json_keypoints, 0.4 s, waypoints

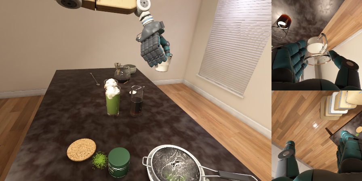R 291 -335 568, 0 0 -100, 0 100 0, 156, tips 0 -96 181, 43 93 184, 14 93 184, -14 93 184, -43 93 184. L 493 796 280, 54 -5 -84, 27 96 11, 77, tips 0 55 180, 43 -48 184, 14 -48 184, -14 -48 184, -43 -48 184. Camera 678 74 437, -36 82 -44, 90 43 7
{"right": {"points": [291.0, -334.5, 688.4, 290.8, -423.1, 568.7, 290.7, -246.7, 568.0], "thumb": [0.0, -95.9, 180.6], "index": [42.7, 92.9, 183.7], "middle": [14.2, 92.9, 183.7], "ring": [-14.2, 92.9, 183.7], "little": [-42.7, 92.9, 183.7]}, "left": {"points": [428.5, 802.8, 381.0, 505.8, 842.7, 285.2, 479.9, 749.7, 274.7], "thumb": [0.0, 54.6, 180.1], "index": [42.7, -48.3, 183.8], "middle": [14.2, -48.3, 183.8], "ring": [-14.2, -48.3, 183.8], "little": [-42.7, -48.2, 183.8]}}

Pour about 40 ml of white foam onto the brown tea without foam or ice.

{"right": {"points": [290.6, -335.4, 688.4, 290.3, -423.9, 568.7, 290.2, -247.5, 568.2], "thumb": [0.0, -95.8, 180.6]}, "left": {"points": [429.3, 794.8, 384.6, 500.1, 830.1, 285.4, 476.9, 751.9, 275.1], "thumb": [0.0, 28.0, 176.1], "index": [42.7, -35.8, 182.5], "middle": [14.2, -35.8, 182.5], "ring": [-14.2, -35.8, 182.5], "little": [-42.7, -35.7, 182.5]}}
